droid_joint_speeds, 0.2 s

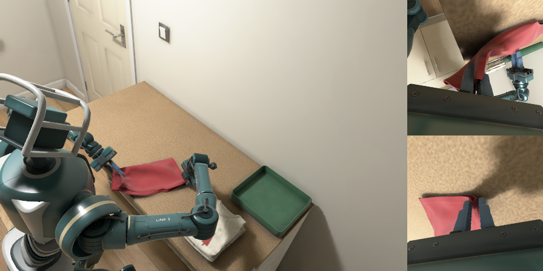R joints 83 36 -95 86 -84 62 59, 528 -107 31, 7 34 -94, -20 -92 -35, 16. L joints 49 75 -83 137 -103 20 119, 315 100 51, 25 -81 -54, 84 -10 53, 7. Torso joints 335. Base. Camera -94 -702 1097, 56 48 -67, 71 -70 9

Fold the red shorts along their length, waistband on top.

[0.00, 0.00, 0.00, 0.00, 0.00, 0.00, 0.00, 0.86, 0.00, 0.00, 0.00, 0.00, 0.00, 0.00, 0.00, 0.94, 0.000, 0.000, 0.000, 0.00]
